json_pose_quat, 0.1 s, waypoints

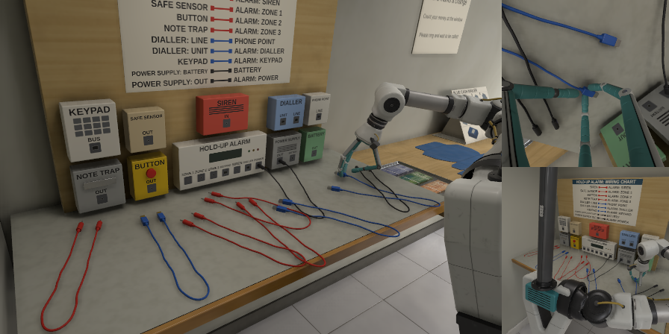R 560 -287 23, 33 9 -94, 91 24 34, 17, tips 0 -19 167, 12 6 201, -11 6 201. Base. Camera -26 717 495, 67 -63 -39, -67 -74 5
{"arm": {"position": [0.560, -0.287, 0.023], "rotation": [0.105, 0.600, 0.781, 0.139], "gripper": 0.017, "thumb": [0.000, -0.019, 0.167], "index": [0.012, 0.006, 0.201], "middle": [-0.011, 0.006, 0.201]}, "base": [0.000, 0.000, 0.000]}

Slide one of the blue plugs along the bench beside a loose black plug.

{"arm": {"position": [0.574, -0.324, 0.021], "rotation": [0.121, 0.681, 0.711, 0.126], "gripper": 0.002, "index": [-0.002, 0.004, 0.197], "middle": [0.002, 0.004, 0.197]}}
